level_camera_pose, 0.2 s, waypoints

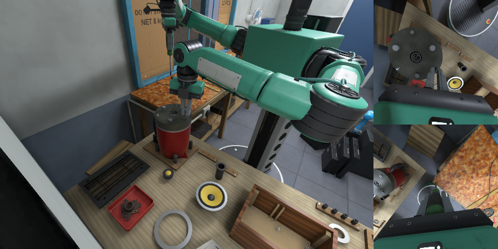R -78 200 876, 0 100 0, -22 0 97, 29. L 10 347 532, 0 100 0, 95 0 -33, 8. Base. Camera 602, 2 61 79, 100 -4 0
R481550469500600500478500597029 L502587383500600500595500467008 B500500500

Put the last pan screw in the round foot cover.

R481550469500600500478500597000 L502588383500600500595500467000
